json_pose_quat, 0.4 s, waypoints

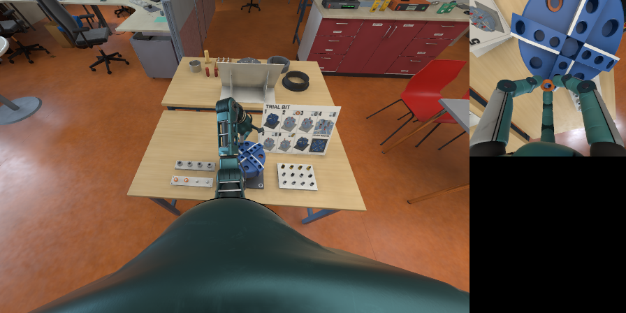R 579 -82 224, 0 0 -100, -44 90 1, 20, tips 0 -19 152, 16 9 152, -16 9 152. Camera 99 -7 846, 52 -5 -85, -9 -100 0
{"arm": {"position": [0.579, -0.082, 0.224], "rotation": [0.000, 0.224, -0.975, -0.003], "gripper": 0.020, "thumb": [0.000, -0.019, 0.152], "index": [0.016, 0.009, 0.152], "middle": [-0.016, 0.009, 0.152]}}

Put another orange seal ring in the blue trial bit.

{"arm": {"position": [0.584, -0.113, 0.212], "rotation": [0.001, 0.200, -0.980, 0.000], "gripper": 0.005, "thumb": [0.000, -0.014, 0.150], "index": [0.013, 0.006, 0.151], "middle": [-0.012, 0.005, 0.150]}}
